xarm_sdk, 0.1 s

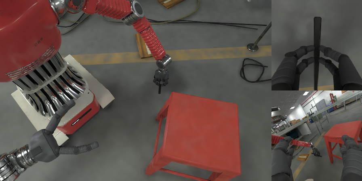R 528 -17 622, 19 98 -7, 89 -20 -41, 126, tips 18 -74 147, 18 74 147, -18 74 147, -18 -74 147. L 414 558 70, 0 0 -100, -81 -59 0, 9, tips 19 13 146, 18 -13 146, -18 -13 146, -18 13 146. Camera 775 -8 1131, -36 33 -87, 71 70 -3
right.set_servo_cartesian([528.0, -16.9, 621.7, -99.9, -65.5, -1.9])
right.set_gripper_position(850)
right.move_thumb(18.4, -73.8, 146.7)
right.move_index(18.4, 73.6, 146.7)
right.move_middle(-18.4, 73.6, 146.7)
right.move_ring(-18.4, -73.6, 146.7)
left.set_servo_cartesian([413.7, 557.8, 69.8, -179.8, -0.1, -53.9])
left.set_gripper_position(64)
left.move_thumb(18.8, 12.5, 145.6)
left.move_index(18.4, -12.9, 145.7)
left.move_middle(-18.4, -13.0, 146.2)
left.move_ring(-18.4, 12.7, 145.8)

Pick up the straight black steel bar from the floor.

right.set_servo_cartesian([527.9, -17.0, 621.6, -100.0, -65.5, -1.8])
left.set_servo_cartesian([413.6, 558.0, 76.8, -180.0, 0.2, -53.8])
left.set_gripper_position(0)
left.move_thumb(18.7, -8.7, 134.2)
left.move_index(18.4, 18.4, 127.7)
left.move_middle(-18.4, 19.9, 126.8)
left.move_ring(-18.4, -17.9, 128.0)
